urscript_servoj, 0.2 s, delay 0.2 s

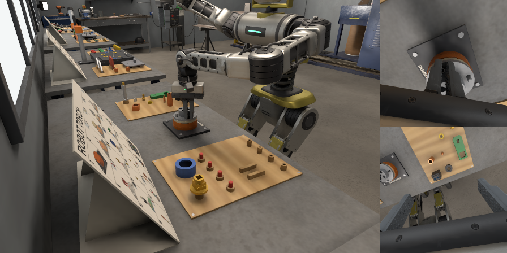R joints 135 60 -102 103 -62 112 -124, 367 -292 1141, 0 0 -100, -17 -99 0, 110. L joints 80 21 -89 96 81 -88 -52, 425 40 851, 0 0 -100, 80 -59 0, 9. Torso joints 367. Base. Camera 814 836 1236, -40 -81 -44, -89 45 -2
servoj([2.3531, 1.0431, -1.7738, 1.7908, -1.0747, 1.9473, -2.1690]) # right
rq_move(0) # right
servoj([1.4033, 0.3750, -1.5614, 1.6757, 1.4124, -1.5352, -0.9040]) # left
rq_move(235) # left
set_torso([0.367])
set_base([0.000, 0.000, 0.0000])

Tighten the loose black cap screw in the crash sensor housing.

servoj([1.3653, 0.3836, -1.5171, 1.6980, 1.3812, -1.5704, -0.2760]) # left
rq_move(200) # left
